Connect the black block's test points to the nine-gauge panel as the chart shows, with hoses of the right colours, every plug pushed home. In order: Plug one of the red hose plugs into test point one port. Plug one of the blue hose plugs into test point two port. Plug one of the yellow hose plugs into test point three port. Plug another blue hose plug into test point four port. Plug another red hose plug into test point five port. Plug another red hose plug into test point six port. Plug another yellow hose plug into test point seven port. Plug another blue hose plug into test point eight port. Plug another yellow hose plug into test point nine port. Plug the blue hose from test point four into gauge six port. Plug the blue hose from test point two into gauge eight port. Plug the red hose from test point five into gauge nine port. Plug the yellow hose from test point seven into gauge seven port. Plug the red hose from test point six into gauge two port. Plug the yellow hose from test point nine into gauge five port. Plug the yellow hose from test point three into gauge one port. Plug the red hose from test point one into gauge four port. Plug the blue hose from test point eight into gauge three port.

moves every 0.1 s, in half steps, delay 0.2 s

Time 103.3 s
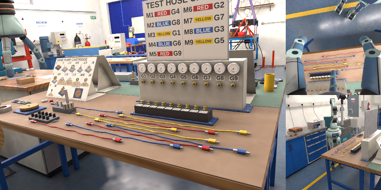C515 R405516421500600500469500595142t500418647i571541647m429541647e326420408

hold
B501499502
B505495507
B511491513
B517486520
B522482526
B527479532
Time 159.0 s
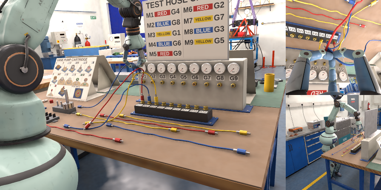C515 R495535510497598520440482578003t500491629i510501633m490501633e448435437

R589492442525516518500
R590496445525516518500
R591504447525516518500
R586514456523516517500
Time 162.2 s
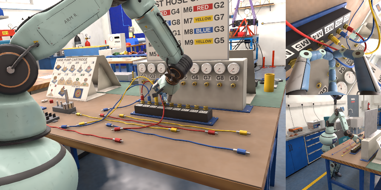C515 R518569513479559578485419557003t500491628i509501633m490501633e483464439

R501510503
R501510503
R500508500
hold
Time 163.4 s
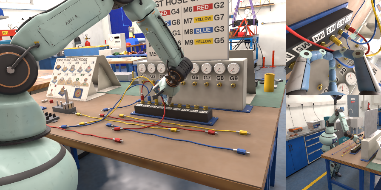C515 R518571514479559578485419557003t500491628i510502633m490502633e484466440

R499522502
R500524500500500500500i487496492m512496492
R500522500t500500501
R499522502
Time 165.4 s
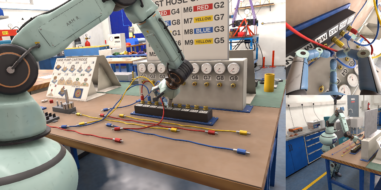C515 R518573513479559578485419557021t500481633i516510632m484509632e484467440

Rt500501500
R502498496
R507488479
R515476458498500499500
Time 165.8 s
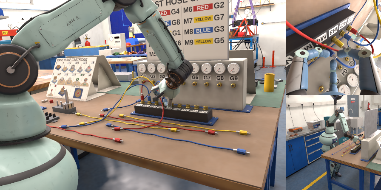C515 R518573513479559578485419557021t500481633i516509632m484509632e484467440

R520470443490494493500
R520472437482490487500
R522478442477486483500
R521482450473486481500
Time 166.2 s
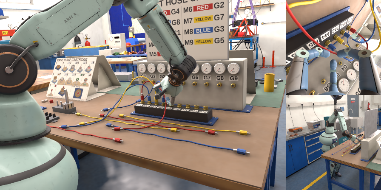C515 R521568504479563575481422560021t500481633i516509632m484509632e483460434

R523488455472486480500
R523490460470484479500
R521492464470484479500
R519492465472486480500
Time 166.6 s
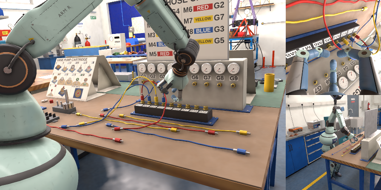C515 R526565492482579559464439571021t500481633i516509632m484509632e480454431

R516494466472486480500
R516496466472484480500
R516496466472484480500
R518496466472486480500
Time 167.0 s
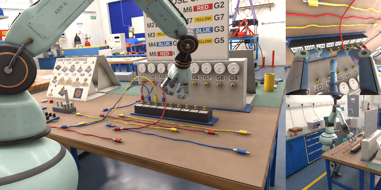C515 R530564484489591539449461576021t500481633i516509632m484509632e476451431

R516500466472486480500
R516502466470486479500
R516504466470486479500
R516506466473484478500
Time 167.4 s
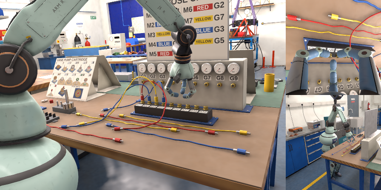C515 R534564475500598519436485575021t500481633i516509632m484509632e473449432

R515512463472484480500
R517518464472486480500
R518526466472486480500
R518532466472486480500
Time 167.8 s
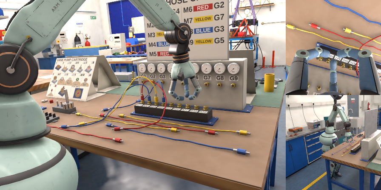C515 R538565467513599499427510568021t500481633i516509632m484509632e471448434

R521540470473486478500
R523546473474486479500
R524550476482490487500
R523550480490496493500
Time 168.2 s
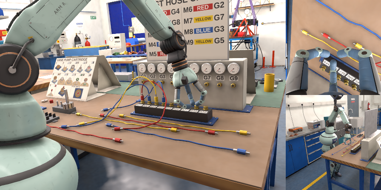C515 R543573459529594482424534556021t500481633i516509632m484509632e473453439

R515532487
hold
hold
hold
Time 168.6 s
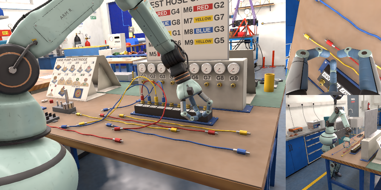C515 R548581455534591477424541551021t500481633i516509632m484509632e477458440

R510516492
R523532484
R526540481
R524540482
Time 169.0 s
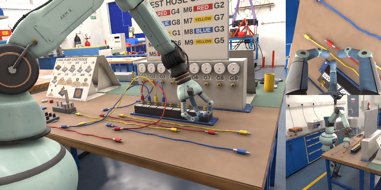C515 R549583454534591477424541551021t500481633i516509632m484509632e479461440

R516534490
R509526495
R503524499
R500522500
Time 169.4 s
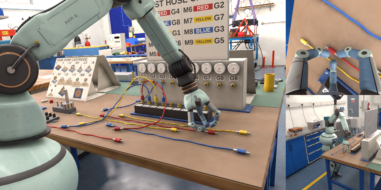C515 R553591451533591477424541551021t500481633i516509632m484509632e484466440

R500514500
hold
hold
Rt500503501i496498500m504498500
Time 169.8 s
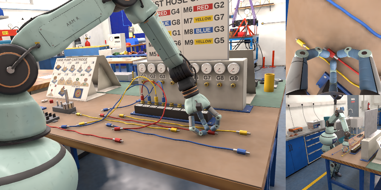C515 R554593451534591477424541551022t500481632i516509632m484509632e485468441

hold
hold
Rt500503501i496498500m504498500
R497510501t500503501i496498500m504498500
Rt500498501i496498500m504498500
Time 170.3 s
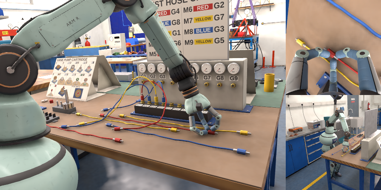C515 R554593451534591477424541551016t500482632i513507632m487507632e485468441

Ri500500501m504498500
Rt500501500i498499499m502499499
Rt500505499i495497496m505498496
Rt500507498i491496494m508496494
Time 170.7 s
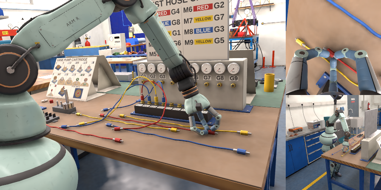C515 R553593451534591477424541551013t500480631i511506633m490505633e484468441

Rt500507498i491495493m509496493
hold
hold
Ri490496493
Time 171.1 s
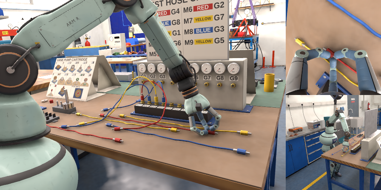C515 R553594451534591477424541551010t500484629i511505633m490505632e485468441

R501500498
R501488498
R500474500
R498464499t500502501m510496494
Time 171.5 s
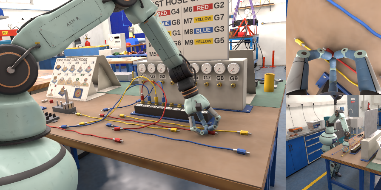C515 R553593451534591477424541551007t500487628i510504632m490504632e484467440

R497460501t500502500i491496494
R500460500
R500470500
R498486499i490497493
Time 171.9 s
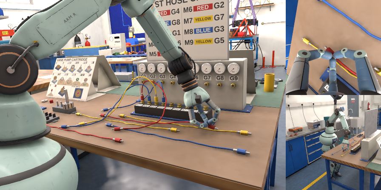C515 R553584451534591477424541551006t500487629i510504632m490503633e481462439

hold
hold
hold
R501472503504500502500
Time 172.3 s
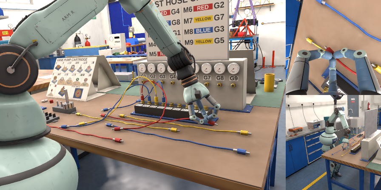C515 R553583451534591477424541551006t500488629i510504632m490503633e481461438

R499444506506504505500
R495428511515510511500
R493426519523512517500
R491430529526514521500
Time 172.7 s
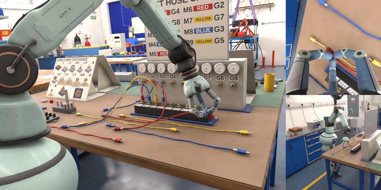C515 R552573453530594481425535556006t500488629i510504632m490503633e477455435

R489440534527514522500
R485450537527514522500
R482456538527514522500
R482462540527516522500
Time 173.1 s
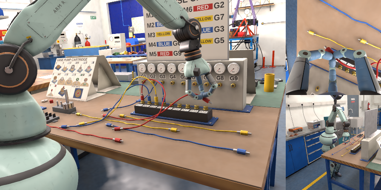C515 R549559460514599498428512568005t500489628i510503632m490502632e475449431

R482466540527516522500
R481472542527514522500
R480476544528514520500t500501501i489497494m511497494
R478482547528516520500m511497493
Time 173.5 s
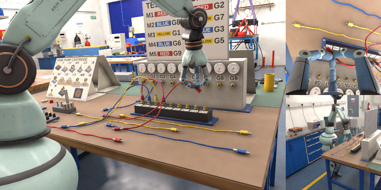C515 R545552470500599517436487575005t500489628i510503632m490502632e475448429

R478486547527516522500t500502501i489497493
R475496546527514522500i488497492
R472502546527514522500t500502500m512497492
R472508551527516522500
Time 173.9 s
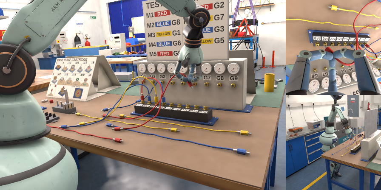C515 R539548481489592537448463577003t500491629i510502633m490502633e476449428

R472514551528516520500
R471520553528516520500
R471524553527514522500
R472532551527514519500
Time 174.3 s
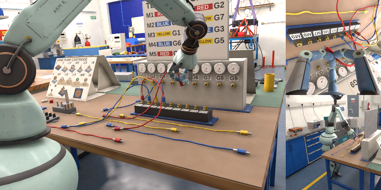C515 R533550493482581556464441572003t500491629i510502633m490502633e478452429

R476538546523512517500
R481544537519510516500
R486546531515508511500
R488544525510506507500
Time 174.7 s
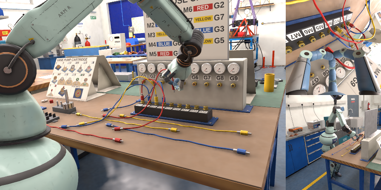C515 R528558503478567571479426564003t500491629i510502633m490502633e482458433

R491542520
R495526511
R498508504
R500500500
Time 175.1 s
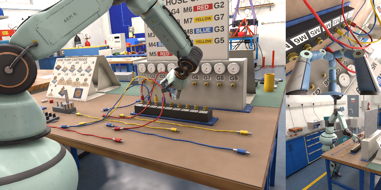C515 R526566508478563574483422561003t500491629i510502633m490502633e485464436

hold
R500502500
R499508497501500498500
R500514496500500496500
R500514496500500496500
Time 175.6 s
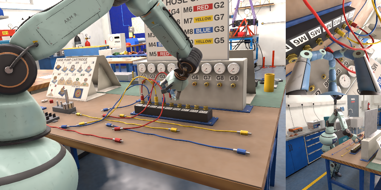C515 R526566508478563574482422561003t500491629i510502633m490502633e485464436

R500512500
R501510503501500498500
R501508503
R501508503
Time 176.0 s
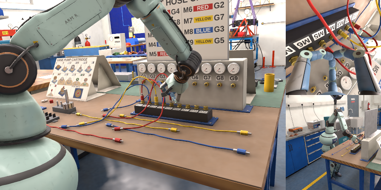C515 R526569507479563575480423560003t500491629i510502633m490502633e486465436

R502508501
R500506500
hold
R500504500
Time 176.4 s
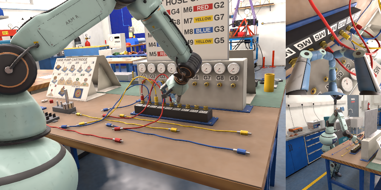C515 R526570508480563575480423560003t500491629i510502633m490502633e486466437

hold
R500504500
R500508500
R500514500
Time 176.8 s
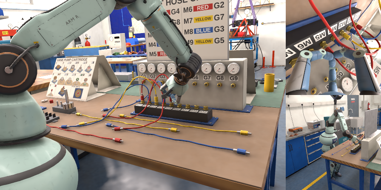C515 R526570508480563575480423560003t500491629i510502633m490502633e486466437

R500516500
R500520500
R500522500
R500522500
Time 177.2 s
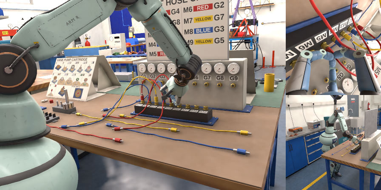C515 R526572507480563575480423560003t500492628i510503633m490503633e487468437

R500518500
R499514502
R499506502i488493492
R499498502
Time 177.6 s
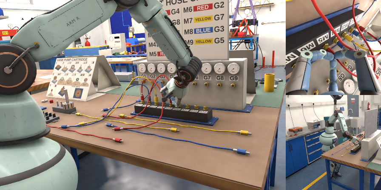C515 R526573507480563575480422560004t500492628i510505633m490505633e487468437

R498496499
hold
Rt500501500
R500500500i488496492m513496492
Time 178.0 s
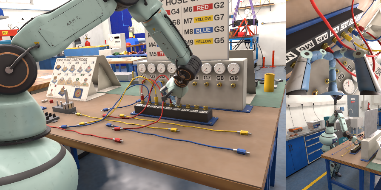C515 R526573508480563575480423560003t500491629i509502633m490502633e487468437

Rm512496492
Rt500499501i492498495m508499494
Rt500494503i500503498m500503498
Rt500491503i506506499m494507499
Rt500490504i507507500m494507500
Rt500492503i507506500m494507500
Rt500497501i503503500m497503500
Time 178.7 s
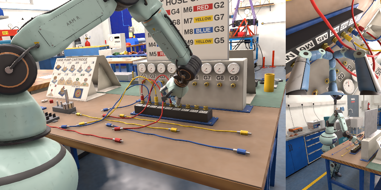C515 R526572507480563575480423560011t500485631i512506632m488506632e487468437

Rt500501500i501501500m499501500
Rm500499500
Rt500501500
R502498496
R504484478
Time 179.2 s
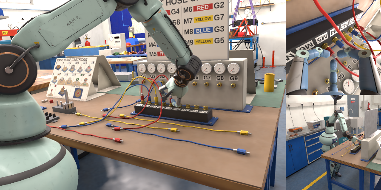C515 R526572507480563575480423560021t500482633i516510632m484509632e487468437

R504468458497500501500
R496448443488494501500
R484434440479488502500
R475430449472486503500
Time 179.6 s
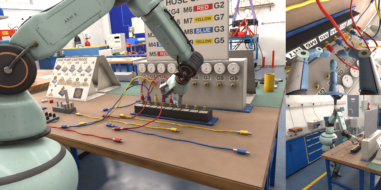C515 R526566499478566572480425563021t500482633i516510632m484509632e485461432

R469434457466484502500
R468438465465484499500
R465442471467484496500
R458450472466484493500
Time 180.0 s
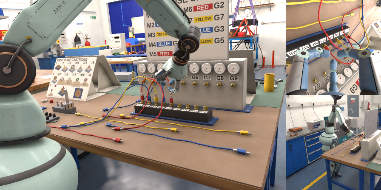C515 R520552489472580553473440575021t500482633i516510632m484509632e475448429

R452460471464484492500
R447474471465484490500
R445486472468484488500
R442494473469484486500
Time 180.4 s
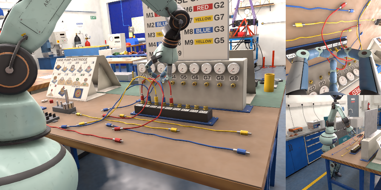C515 R510544481473592529461462584021t500482633i516510632m484509632e463439428

R441504475470484484500
R438512476471482482500
R436518477472482480500
R437526480474482479500
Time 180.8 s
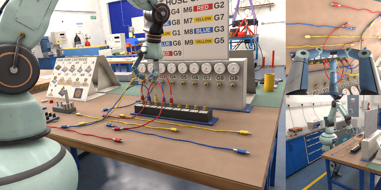C515 R497545475483598505448486584021t500482633i516510632m484509632e452433428

R436532481477482478500
R436534481480482477500
R435536479480480476500
R429542476483478475500
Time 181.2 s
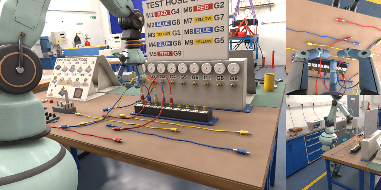C515 R484551470500599486436510576021t500482633i516510632m484509632e443430430

R421548475487478476500
R419552471488476479500
R421556466490476480500
R437566464492480483500
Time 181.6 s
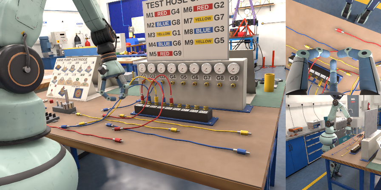C515 R468561464521595477428531562021t500482633i516510632m484509632e435430433

R460574464495484487500
R485570471498490495500
R505556480499496497500
R510532489500498500500
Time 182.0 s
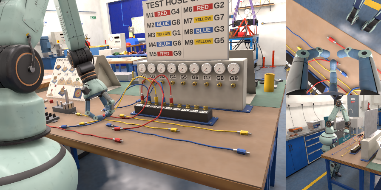C515 R459576457533591477424541551021t500482633i516510632m484509632e434436445

hold
hold
hold
R512516492
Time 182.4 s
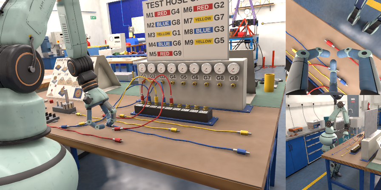C515 R460580455534591477424541550021t500482633i516510632m484509632e436439449

R524534482
R527542479
R524540482
R517532488
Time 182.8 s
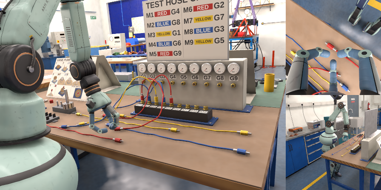C515 R464586452533591477424541550021t500482633i516510632m484509632e440443453

R509528495
R504526500
R502526501
R500516500
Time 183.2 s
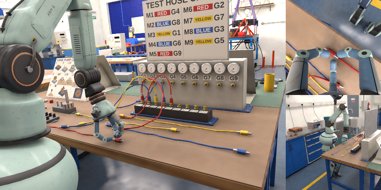C515 R467593451534591477424541551021t500482632i516510632m484509632e445449457

hold
hold
R499510502t500502503i496498500m504498500
hold
Ri496497500m504498500
